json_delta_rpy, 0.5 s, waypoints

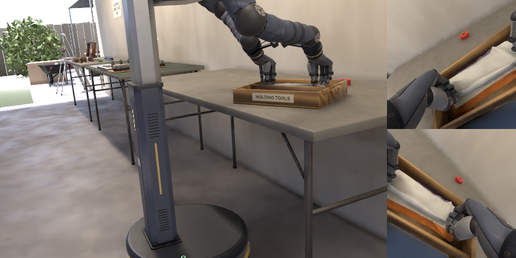R 505 -218 858, 3 8 -100, 87 50 7, 2, tips 15 39 123, 21 56 125, 4 57 125, -13 56 122, -28 58 109. L 413 -41 857, 8 -2 -100, -87 -50 -6, 3, tips 15 -38 124, 21 -55 126, 4 -55 125, -13 -55 121, -27 -54 109. Base. Camera -416 -1408 1086, 32 92 -25, 94 -34 -8

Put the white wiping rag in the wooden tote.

{"right": {"position": {"x": -2.2, "y": -2.1, "z": 1.9}, "rotation": {"roll": -0.8, "pitch": 1.5, "yaw": 0.0}, "grip": 0.18, "thumb": {"thumb_x": -0.1, "thumb_y": -8.4, "thumb_z": 1.3}, "index": {"index_x": 0.0, "index_y": 6.4, "index_z": 0.1}, "middle": {"middle_x": -0.1, "middle_y": 6.7, "middle_z": 0.4}, "ring": {"ring_x": 0.0, "ring_y": 7.6, "ring_z": 0.0}, "little": {"little_x": 0.5, "little_y": 8.1, "little_z": 0.0}}, "left": {"position": {"x": -3.9, "y": -2.3, "z": 0.9}, "rotation": {"roll": -0.7, "pitch": 1.5, "yaw": 0.0}, "grip": 0.19, "thumb": {"thumb_x": -0.1, "thumb_y": 7.5, "thumb_z": -0.5}, "index": {"index_x": 0.0, "index_y": -7.7, "index_z": -0.7}, "middle": {"middle_x": 0.1, "middle_y": -7.3, "middle_z": 0.3}, "ring": {"ring_x": 0.0, "ring_y": -9.0, "ring_z": 0.0}, "little": {"little_x": -0.5, "little_y": -11.4, "little_z": 0.2}}}
